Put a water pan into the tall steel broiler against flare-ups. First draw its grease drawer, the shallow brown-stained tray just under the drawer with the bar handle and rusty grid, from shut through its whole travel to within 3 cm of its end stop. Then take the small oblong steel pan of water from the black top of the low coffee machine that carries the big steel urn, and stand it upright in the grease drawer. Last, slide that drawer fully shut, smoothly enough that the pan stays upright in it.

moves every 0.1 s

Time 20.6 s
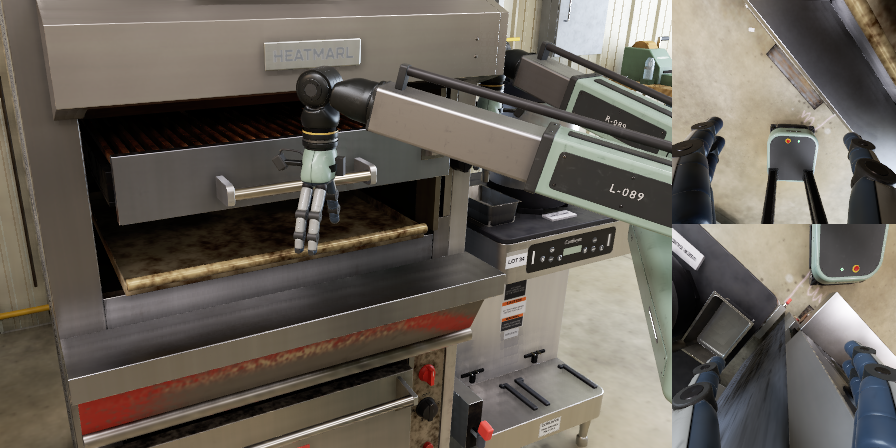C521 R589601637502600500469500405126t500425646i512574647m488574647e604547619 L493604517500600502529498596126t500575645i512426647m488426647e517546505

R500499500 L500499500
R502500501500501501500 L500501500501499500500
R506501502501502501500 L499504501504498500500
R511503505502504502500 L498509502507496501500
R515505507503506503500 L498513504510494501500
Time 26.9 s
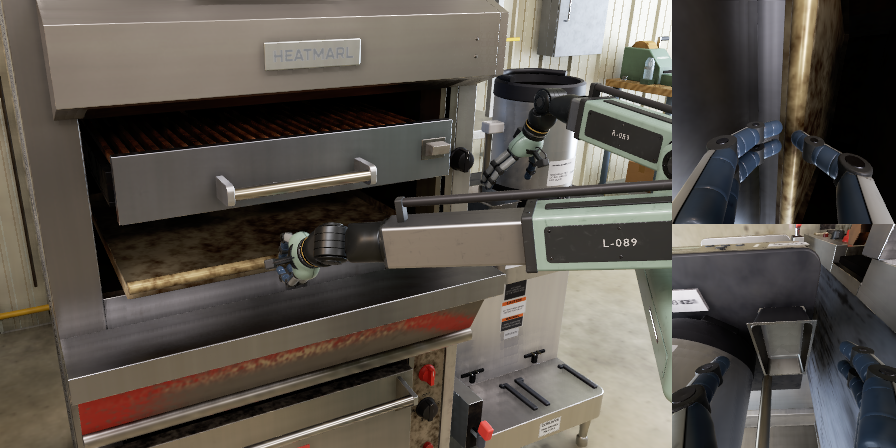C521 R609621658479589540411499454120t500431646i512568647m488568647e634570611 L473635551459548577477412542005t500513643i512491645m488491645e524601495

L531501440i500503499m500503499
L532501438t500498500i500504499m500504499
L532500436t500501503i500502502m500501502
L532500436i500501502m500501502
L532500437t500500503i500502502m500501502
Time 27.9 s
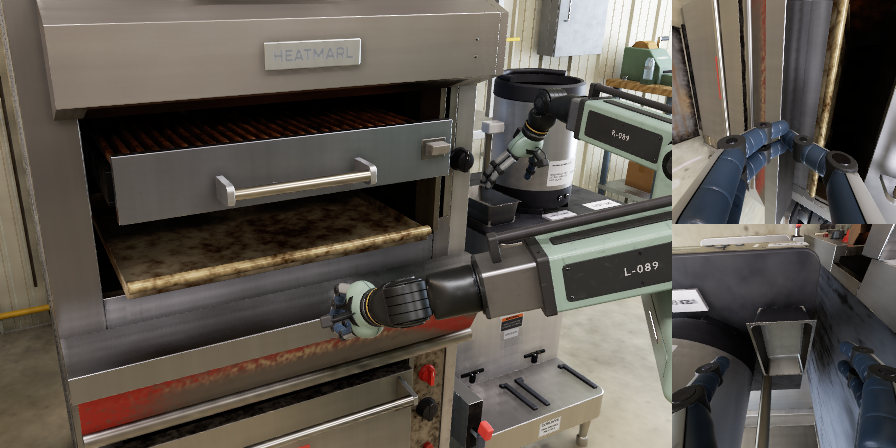C521 R609621658479589540411499454120t500431646i512568647m488568647e634570611 L500635500458548577477412542000t500505644i512498646m488497645e552599452

L526498450
L521498458t500483490m500514493
L517499467
L512500477
hold
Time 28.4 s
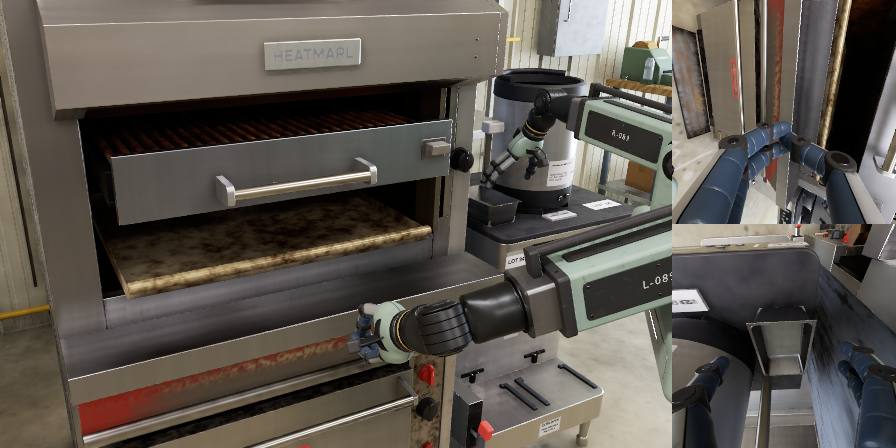C521 R609621658479589540411499454120t500431646i512568647m488568647e634570611 L509634483459548578477412542000t500503643i512499645m488499645e561599439

hold
hold
hold
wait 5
L495498510499500499500t500488493i500509495m500509495
L489496520t500505499i500492500m500492500
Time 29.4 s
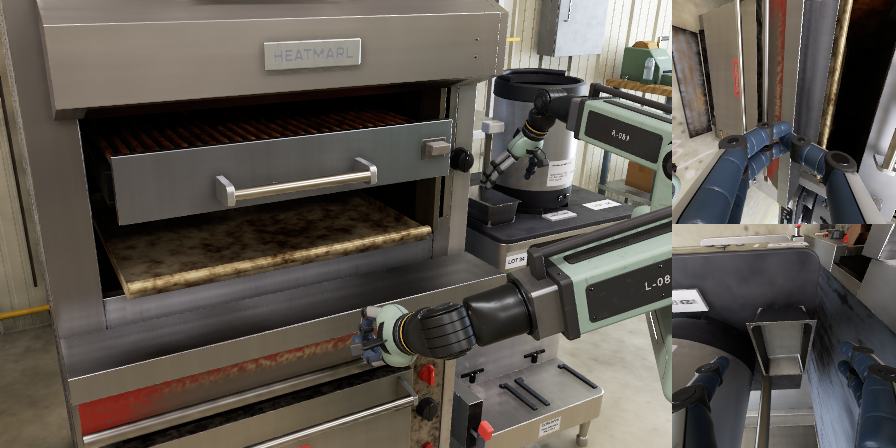C521 R609621658479589540411499454120t500431646i512568647m488568647e634570611 L510634482459548577477412542000t500503643i512499645m488499645e561598439

L483493534498500499500t500525502i500476502m500476502
L479490543497500499500t500532503i500470502m500470502
L475487551496500498500i500476502m500476502
L472484556496500498500i500483500m500483500
L470483558496500498500t500506500
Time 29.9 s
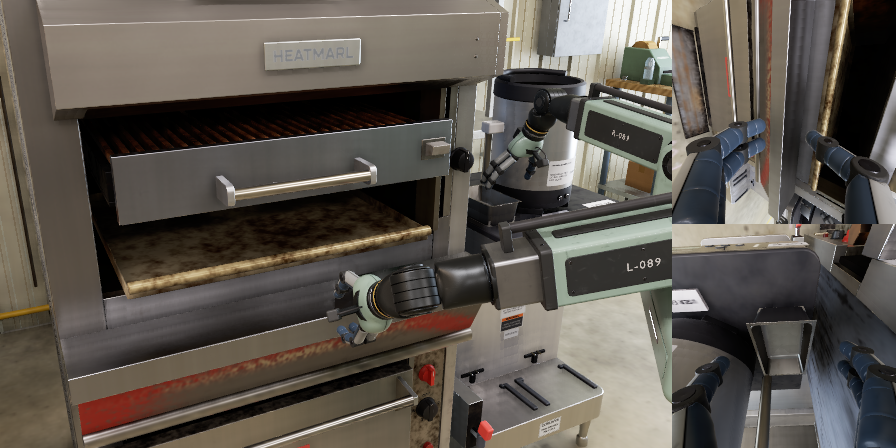C521 R609621658479589540411499454120t500431646i512568647m488568647e634570611 L501631500460553575475415546047t500534646i512470647m488470647e552594453

L470482559495500498500
L470482558495500497500
L469481557494500497500
L469482557493499497500
L470486558492499496500
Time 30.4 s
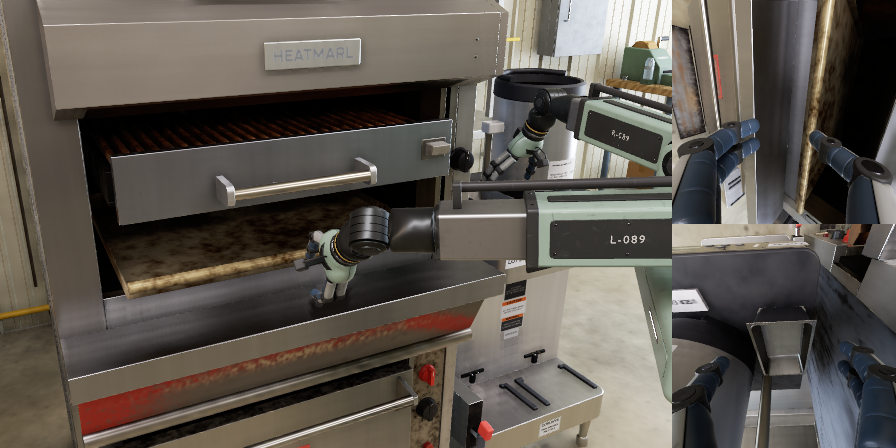C521 R609621658479589540411499454120t500431646i512568647m488568647e634570611 L488624524463560571471420553054t500536646i512465647m488465647e537585475

L470493558492500496500
L468500557492500496500
L470510552494500497500
L475518548
L481523540
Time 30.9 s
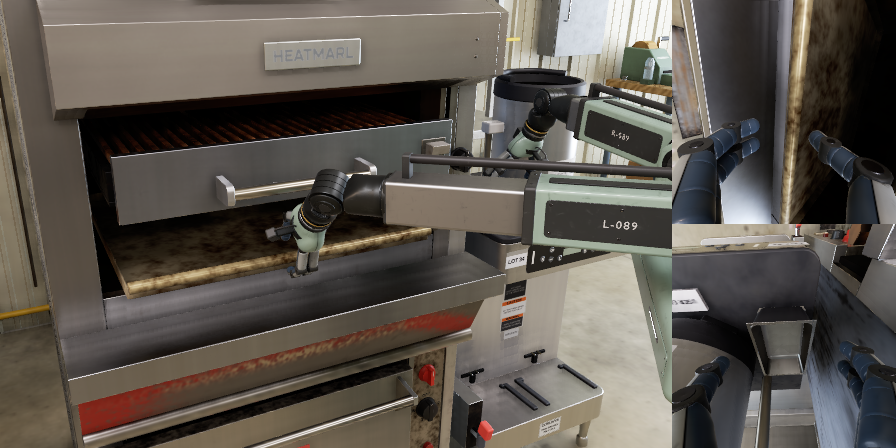C521 R609621658479589540411499454120t500431646i512568647m488568647e634570611 L475626547467569564467428561054t500536646i512465647m488465647e521582498

L485524534
L488522527
L490519522t500494500i500505500m500505500
L493514516
L495511512i500505500m500505500
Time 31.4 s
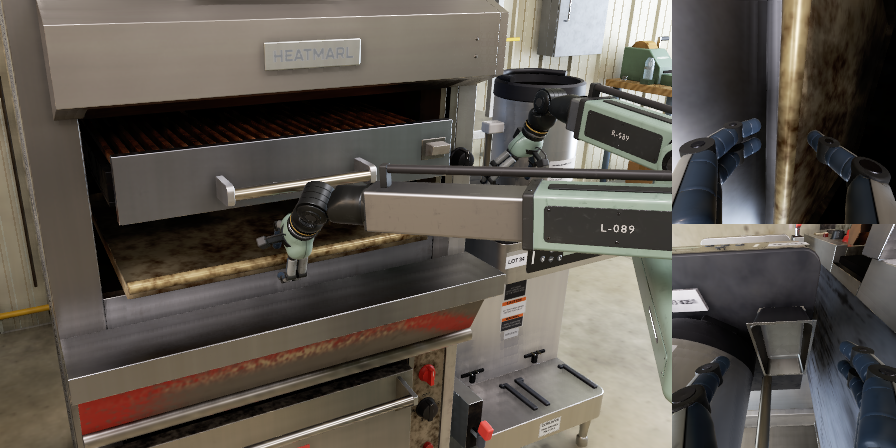C521 R609621658479589540411499454120t500431646i512568647m488568647e634570611 L470635559466569564467428561047t500533646i512468647m488468647e515590509

L497506507t500494499i500505500m500505500
L499503503t500494500i500505500m500505500
Lt500494500i500505500m500505500
Lt500495500i500505500m500505500
Lt500494500i500505500m500505500
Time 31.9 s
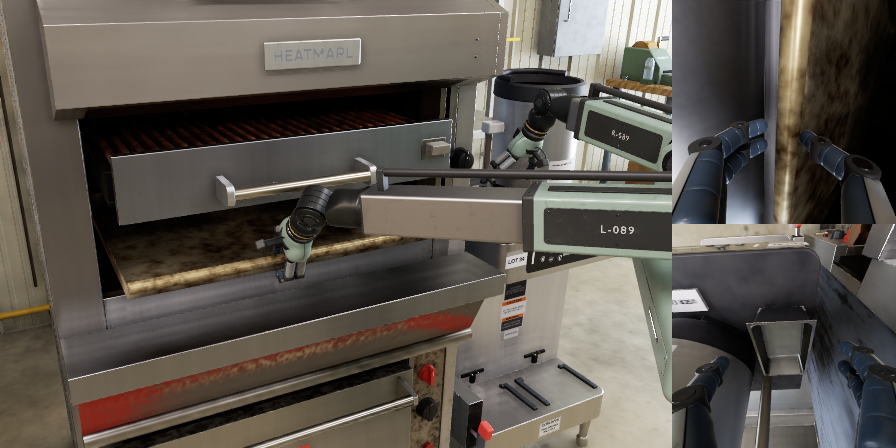C521 R609621658479589540411499454120t500431646i512568647m488568647e634570611 L469637561466569564467428561033t500525646i512475647m488475647e515591511

Lt500494500i500505500m500505500
Lt500494500i500505500m500505500
Lt500499500i500505500m500505500
Li500505500m500505500
Li500505500m500505500
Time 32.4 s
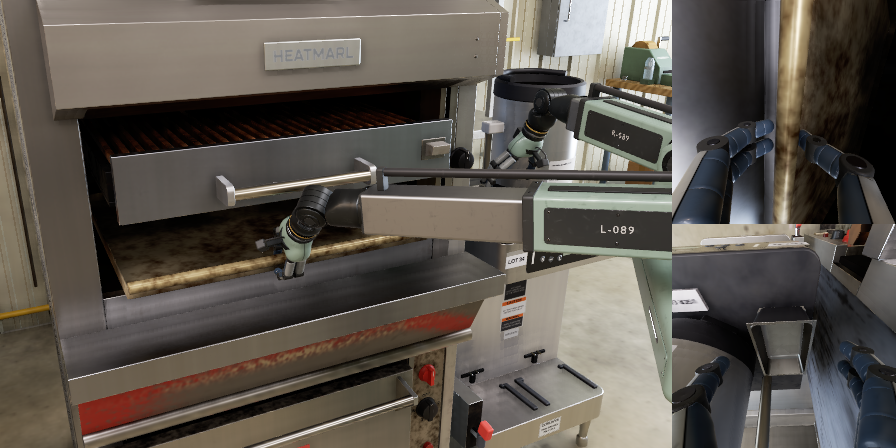C521 R609621659479589540411499454120t500431646i512568647m488568647e634570611 L469637561466569564467428561022t500521646i512482647m488482647e515591511

Li500505500m500505500
Li500505500m500505500
Li500505500m500505500
Li500505500m500505500
L500499499i500505500m500505500
Lt500493498i500503498m500503498
L500498499t500485494i500509495m500509495
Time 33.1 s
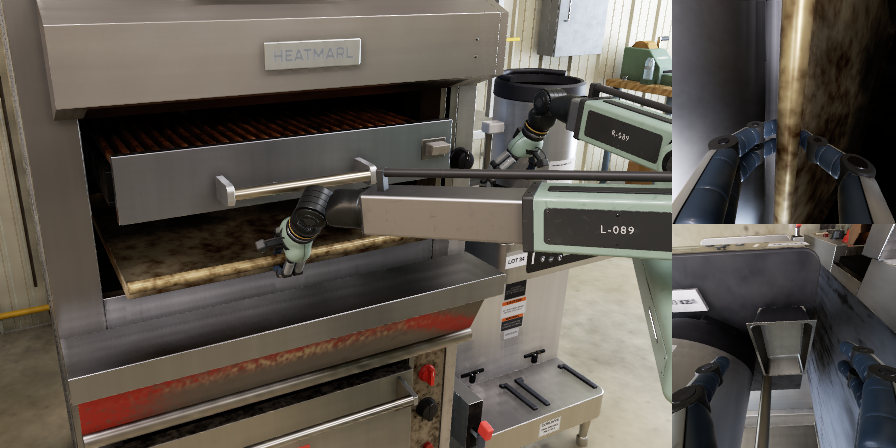C521 R609621658479589540411499454120t500431646i512568647m488568647e634570611 L469637561466569564467428561015t500521646i512489647m488489647e515591511

Lt500477490i500515492m500515492
Lt500477489i500516492m500516492
Lt500479491i500516493m500516493
hold
L501498497
L501498495
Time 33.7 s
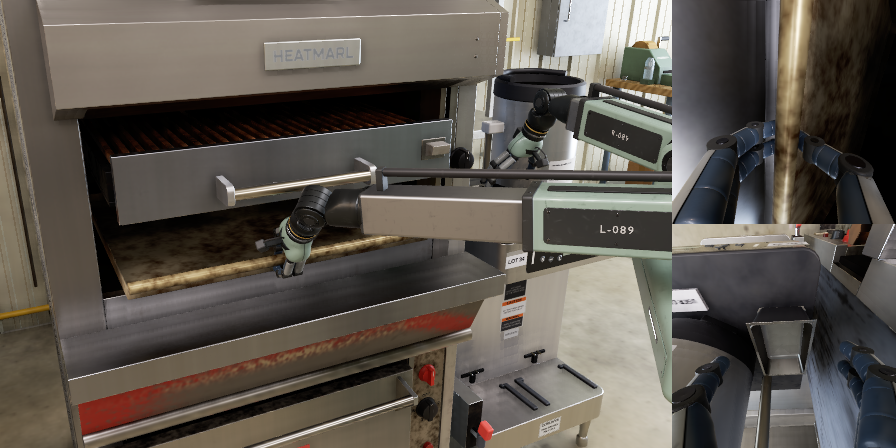C521 R609621659479589540411499454120t500431646i512568647m488568647e634570611 L469637561466570564467428561011t500517645i512489646m488489646e515591511

L503498492
L504498488
L506498484
L508499480
L510499477
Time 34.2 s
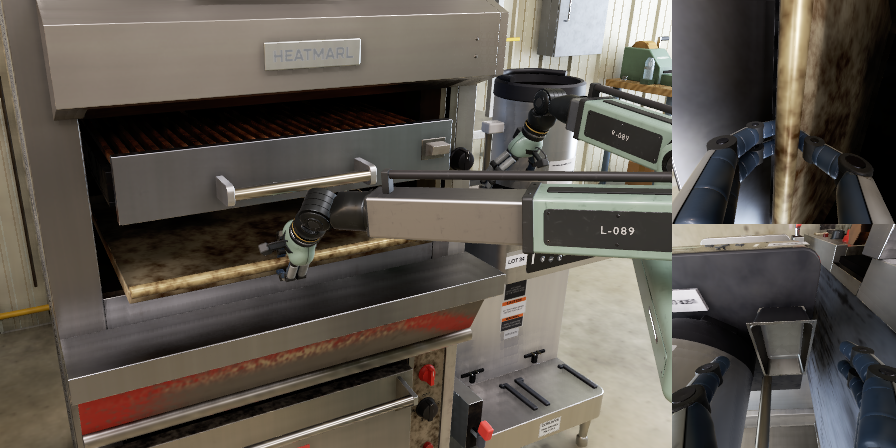C521 R609621659479589540411499454120t500431646i512568647m488568647e634570611 L471637556467570564467428561011t500517645i512489646m488489646e517591507

L512499475
L510499478
L507499485
hold
hold
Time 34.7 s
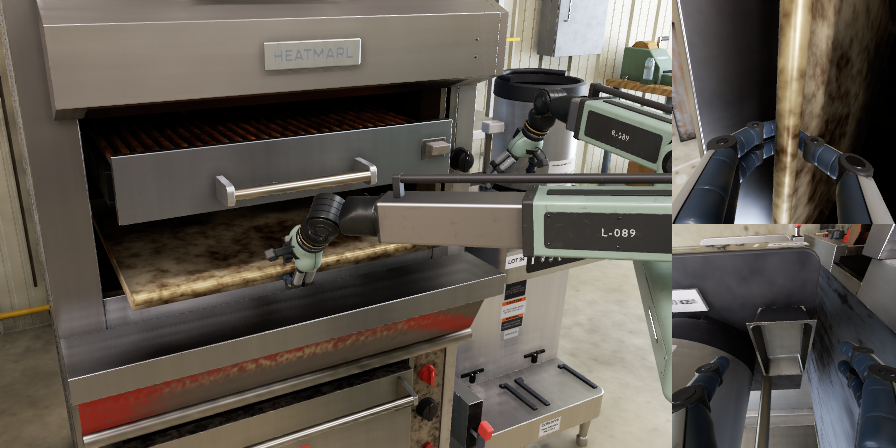C521 R609621659479589540411499454120t500431646i512568647m488568647e634570611 L475637550466570564467428561011t500517645i512490646m488489646e520591501

hold
L503499493
L505499487
L509499478
L512499471
L516499464
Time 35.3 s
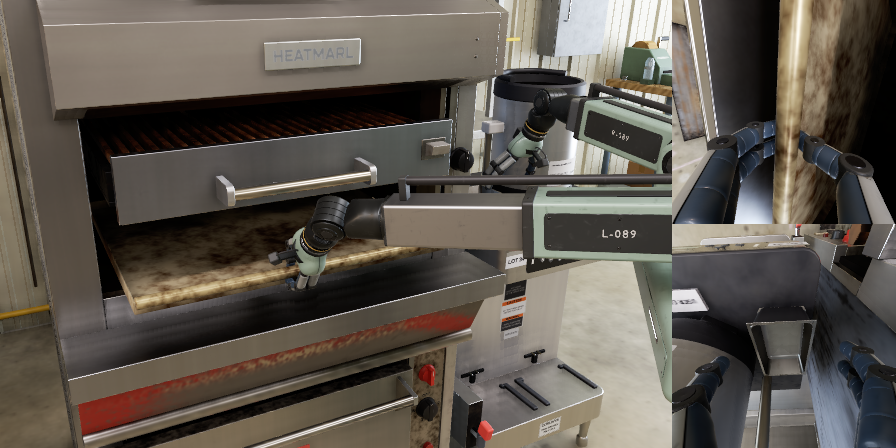C521 R609621659479589540411499454120t500431646i512568647m488568647e634570611 L477637545467570564467428561011t500518645i512490646m488490646e523591497

L520499458
L522499452
L524498448
L525498444
L526498441
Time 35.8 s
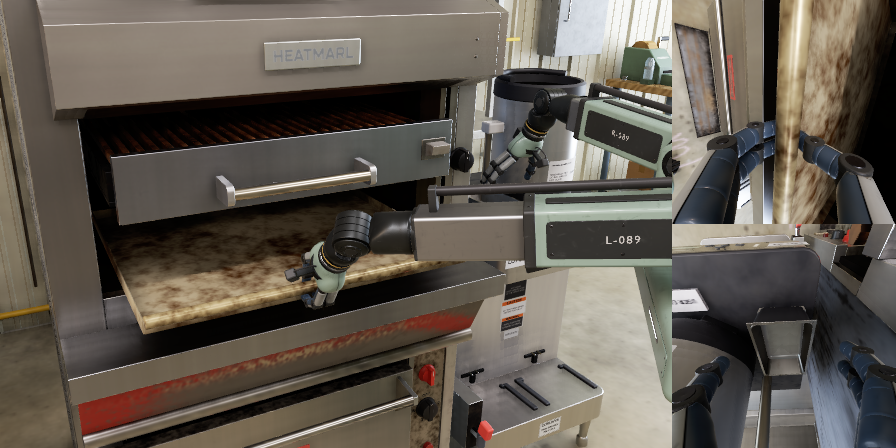C521 R609621659479589540411499454120t500431646i512568647m488568647e634570611 L486637527467569564467428561011t500518645i512490646m488490646e533591481

L526498440
L527498440
L526498442
L526497444
L525497446
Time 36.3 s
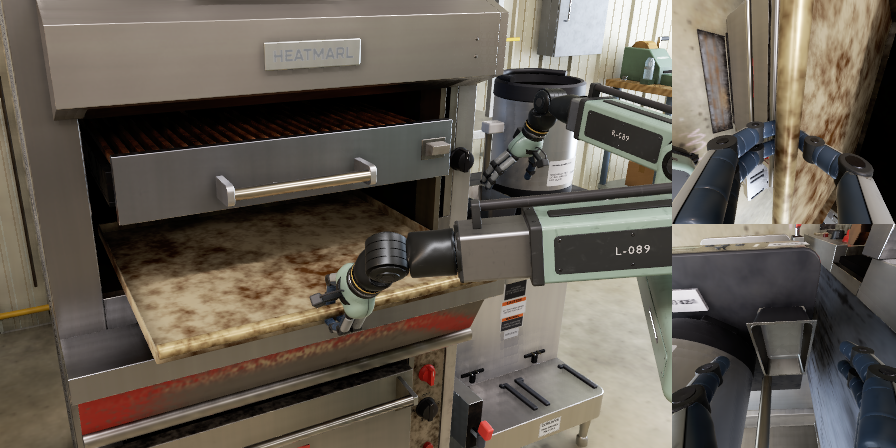C521 R609621659479589540411499454120t500431646i512568647m488568647e634570611 L498637504467569564467428561011t500517645i512490646m488489646e546590462

L524498447
L523497452
L520497457
L517497465
L513497473
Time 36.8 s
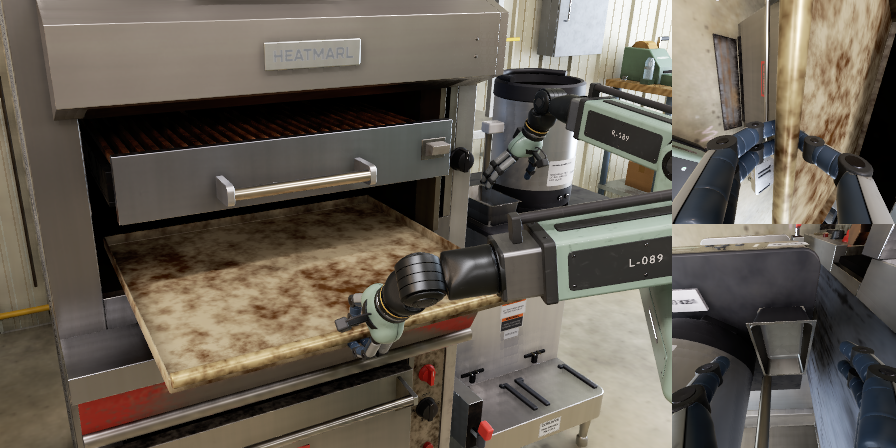C521 R609621658479589540411499454120t500431646i512568647m488568647e634570611 L508637486467570564467428561011t500517645i512489646m488489646e555590448

L508497483
L504497491
hold
hold
hold
R497507504501500500500
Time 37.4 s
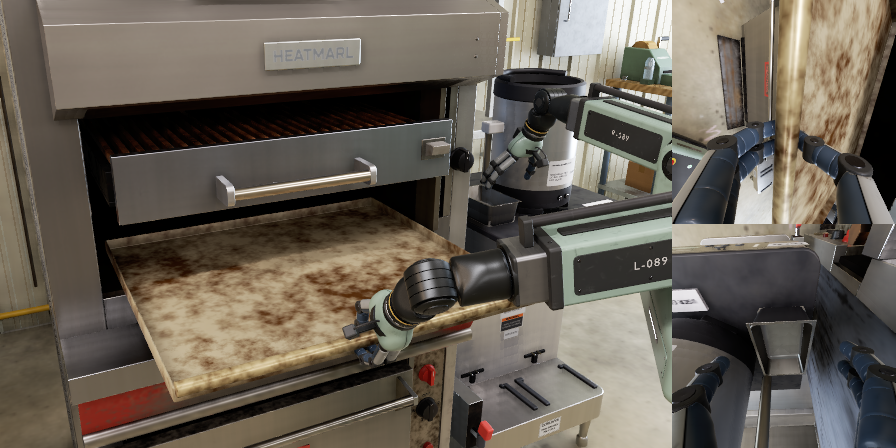C521 R609621658479589540411499454120t500431646i512568647m488568647e634570611 L510637482467570563467428561011t500517645i512489646m488489646e557590445

R494516509
R491527517502501500500
R490534523502501501500 Lt500481491i500517492m500517492
R489537526502501501500
R489536526502501501500
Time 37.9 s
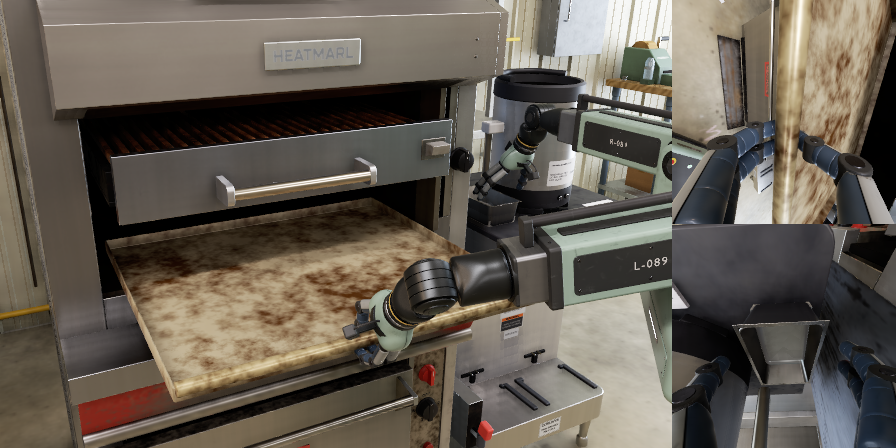C521 R605632666479588542411500455120t500431646i512568647m488568647e631579617 L510637482467570563467428561011t500517645i512489646m488489646e557590445

R490530524
R491525521t500506500i500496500m500496500
R493518517
R495512513i500496500m500496500
R497506508t500502500i500496500m500496500
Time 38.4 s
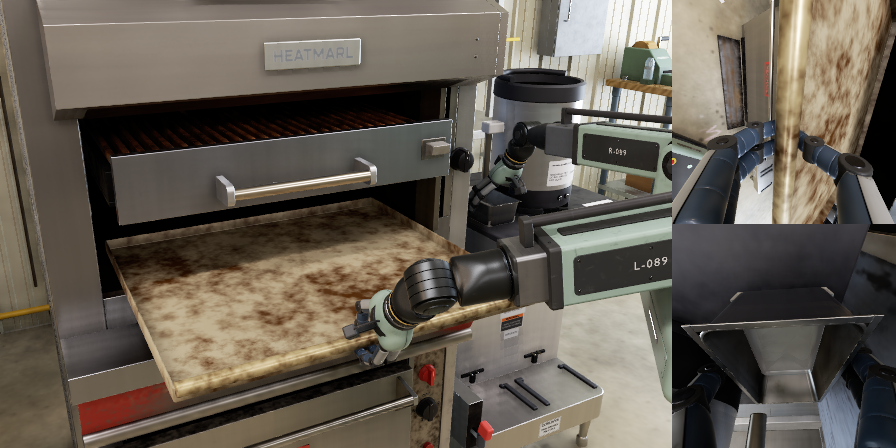C521 R602642674479588543410500456110t500437646i512564647m488564647e627587625 L510637482467570563467428561011t500517645i512489646m488489646e557590445

Rt500501500i500496500m500496500
Rt500502500i500496500m500496500
Rt500502500i500496500m500496500
Rt500503500i500496500m500496500
Rt500503500i500496500m500496500
Rt500503500i500496500m500496500
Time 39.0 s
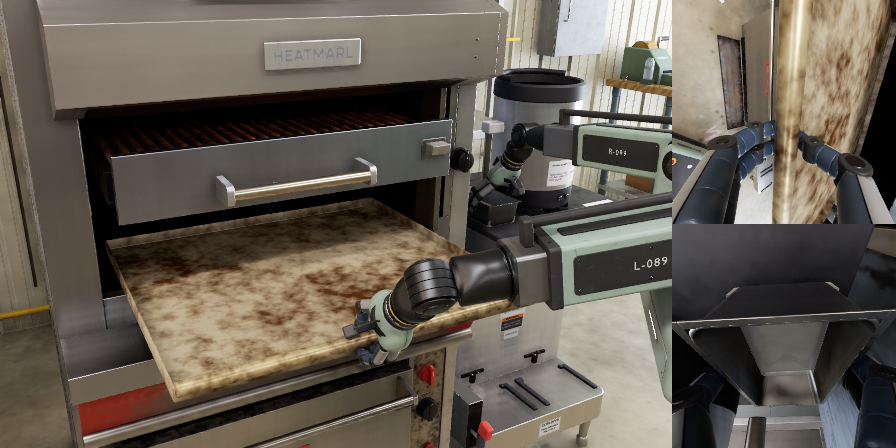C521 R601643675479587543410500456100t500440646i512557647m488558647e627588626 L510637482467570563467428561011t500517645i512489646m488489646e557590445

Rt500503500i500496500m500501500
Rt500503500i500496500
Rt500498500i500501500m500500499
Rt500504500i500496500m500494500
Rt500513501i500489501m500487501
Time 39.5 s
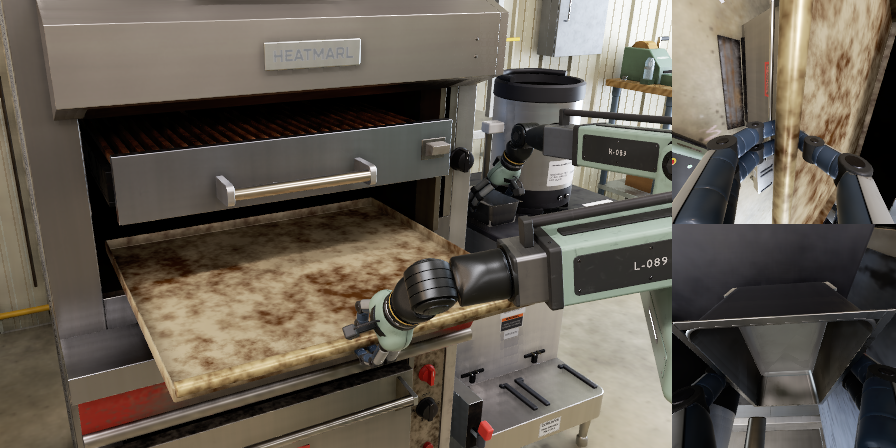C521 R601643675479587543410500456096t500442646i512555647m488557646e627588626 L510637482467570563467428561011t500517645i512489646m488489646e557590445

Rt500524500i500481500m500480501
Rt500524499i500481500m500480500
R501496499t500524499i500480500m500479500
R502492497
R504490491501502500500i500479500
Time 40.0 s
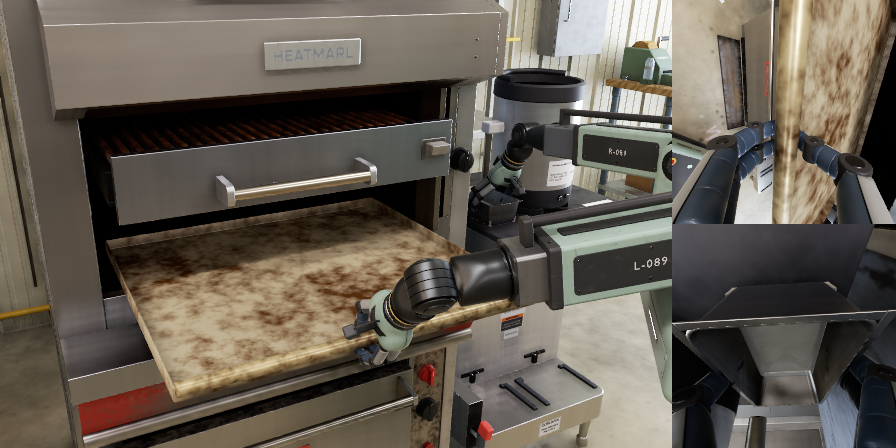C521 R601643675478588543410500455090t500447646i512553647m488554647e627588625 L510637482467570563467428561011t500517645i512489646m488489646e557590445

R507491483501506500500
R508494475500511500500
R508495470500516500500
R506496471500519500500
R504497474501519500500
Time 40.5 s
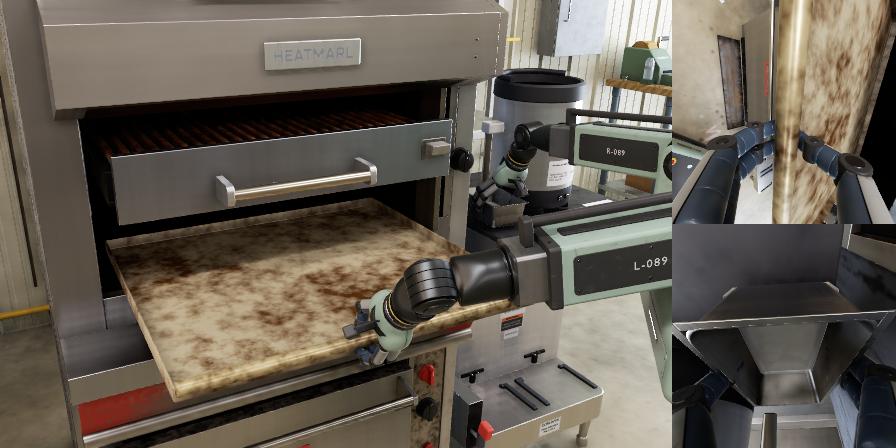C521 R605641666486587546404500471090t500447646i512553647m488555647e627586615 L510637482467570563467428561011t500517645i512489646m488489646e557590445

R503498479500517500500
R503498483500515500500
R503498488500511500500
R501498492
hold
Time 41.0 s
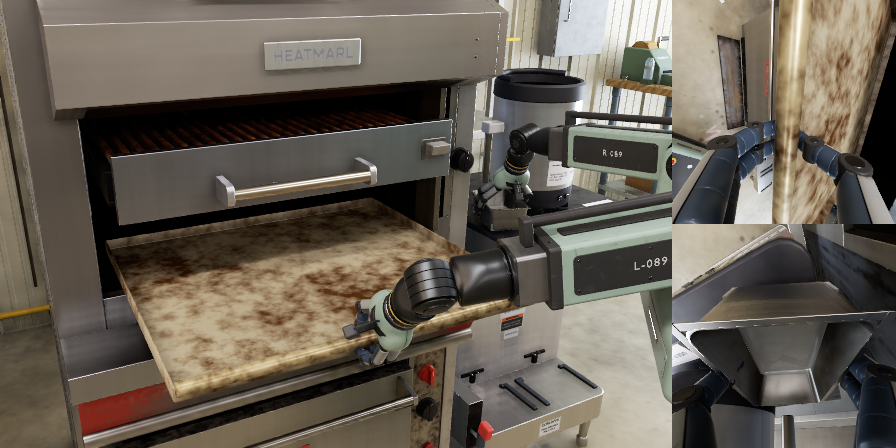C521 R606640660495587549400500490090t500447646i512553647m488555647e624586608 L510637482467570563467428561011t500517645i512489646m488489646e557590445

hold
hold
R501498497500502500500
R502497494500505500500
R503496490500509500500
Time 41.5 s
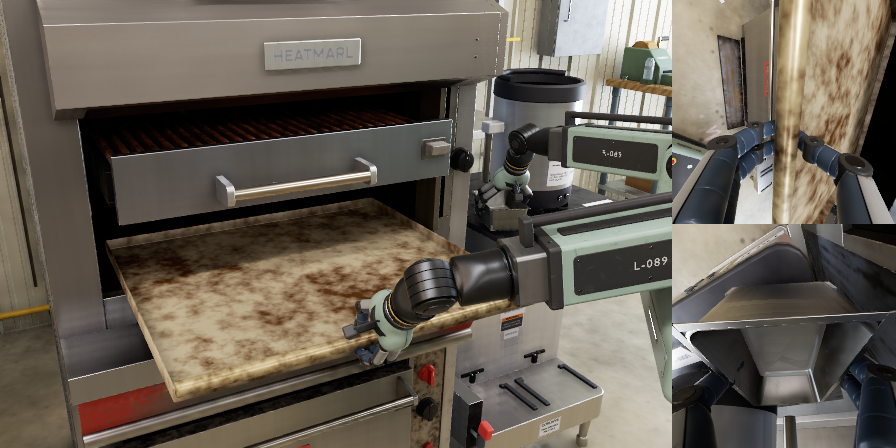C521 R606640659497587549400500493090t500447646i512553647m488555647e623586607 L510637482467570563467428561011t500517645i512489646m488489646e557590445

R503495487500512500500
R504494483500515500500
R505492481501518500500
R506491478501520500500
R507490477501522500500
